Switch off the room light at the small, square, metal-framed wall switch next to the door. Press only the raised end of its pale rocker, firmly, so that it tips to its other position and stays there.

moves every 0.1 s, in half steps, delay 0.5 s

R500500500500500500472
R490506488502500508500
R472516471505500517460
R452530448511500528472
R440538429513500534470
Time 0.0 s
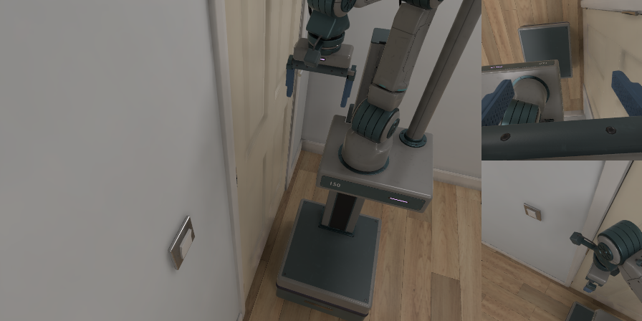C548 R540629409500600500406500534110e607589464

R434544416514500538500
R432546412513500540473
R432546410513500540500
R431544408513500540500
R431544407513500540500
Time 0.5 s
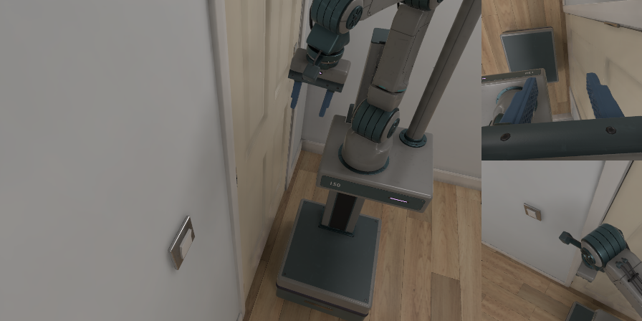C548 R532634400483598507407482533027e603588459

R433544408513500540500
R433544408513500540500
R431542408513500542500
R429542409515500541500
R428540412515500539500
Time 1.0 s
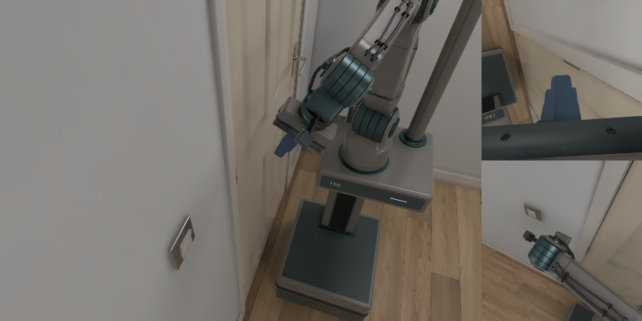C548 R516644380455588517418452530000e593588446

R426538419513500540500
R424536425512500538500
R428530439511500534500
R431524455509500529500
R443514472507498521500
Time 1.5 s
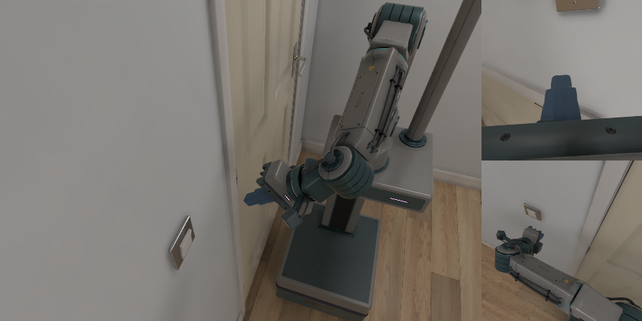C548 R499655356428564527439423522000e579595421

R456508487504498513500
R472504496502500508500
hold
hold
hold
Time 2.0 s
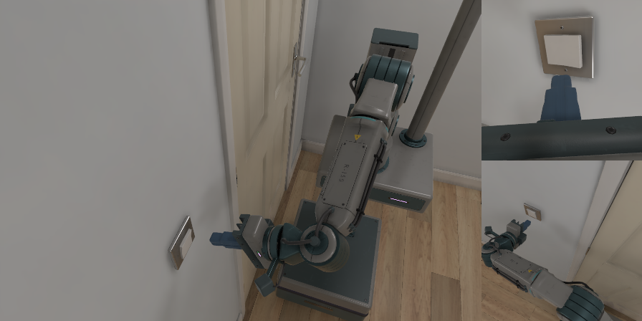C548 R480664340413538532465407513000e569612396

hold
hold
R497500499
R494502500
R490506501
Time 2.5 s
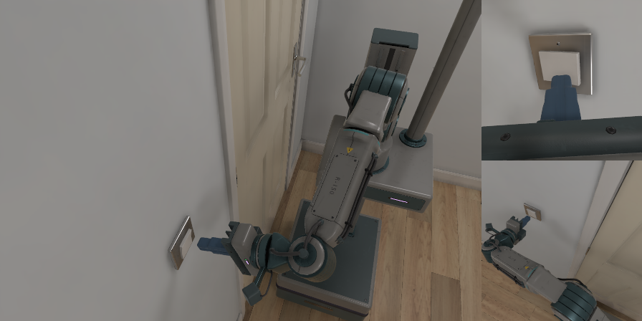C548 R477664339412534532468406512000e568614394

R488506502
R490506501
R490504503
R489504504
R487502504
R489500504
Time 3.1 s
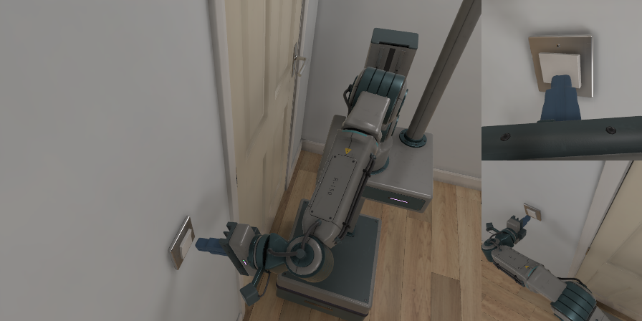C548 R475665339412534532468406512000e567615394

R489500504
R489500506
R487500506
R489498504
R489500504
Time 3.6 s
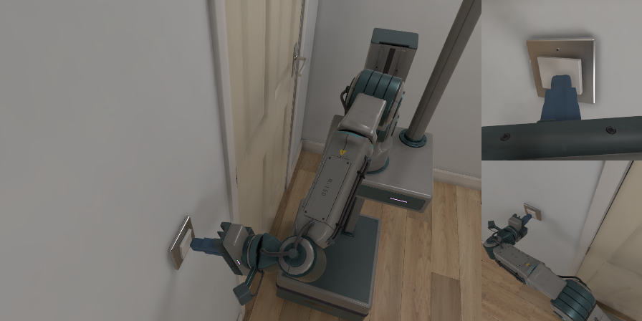C548 R473666340412534532468406512000e566615393

R489500504
R487500504
R498500501
hold
hold
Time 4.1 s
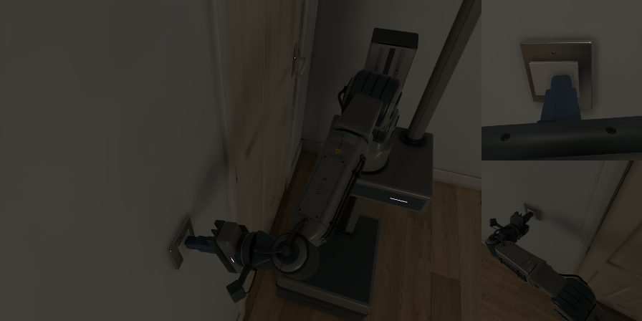C548 R470665341412534532468406512000e564616394

hold
hold
hold
R510502497
R525502492500500500530
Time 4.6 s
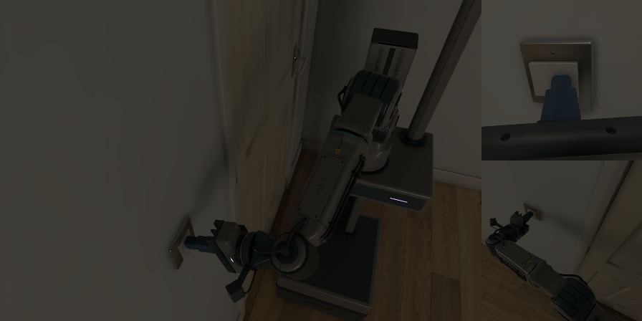C548 R470665341412534532468406512000e564616394

R549500482
R566498475500500500540
R575500472500500500540
R575500472500500500540
R567500474500500500540
R553500481
R529500491
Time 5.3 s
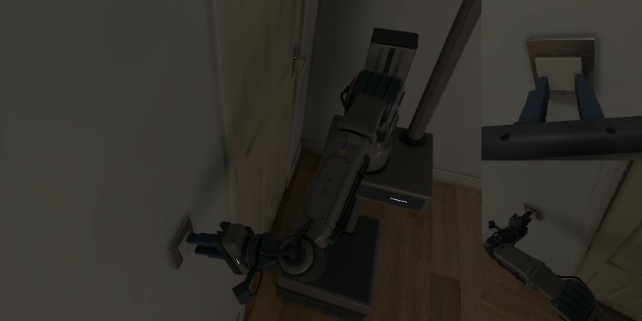C548 R476666339412534532468406512044e568614393

hold
R500500500
hold
hold
hold
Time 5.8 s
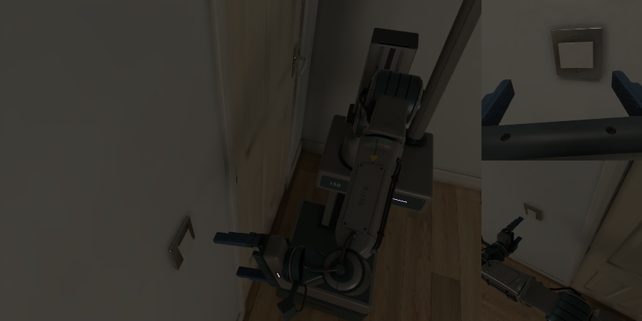C548 R492666333412534532468406512110e574614391

hold
hold
hold
hold
hold
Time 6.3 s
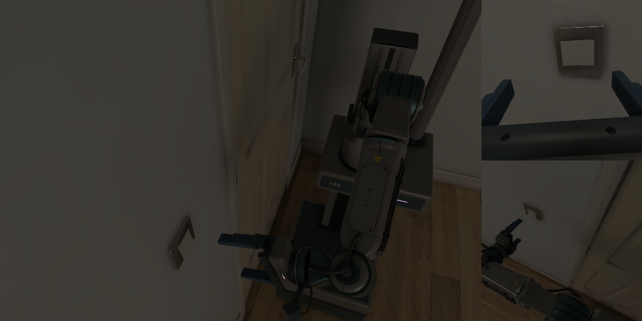C548 R493666333412534532468406512110e575614391

hold
hold
hold
hold
hold
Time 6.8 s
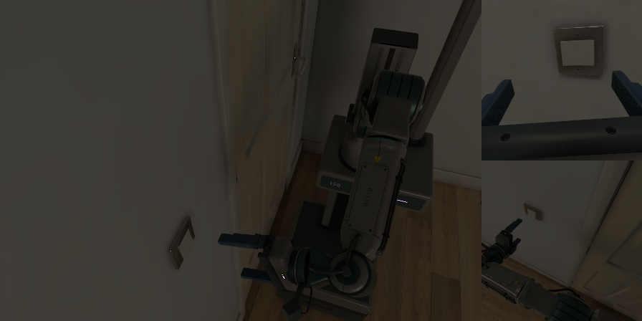C548 R493666333412534532468406512110e575614391

done
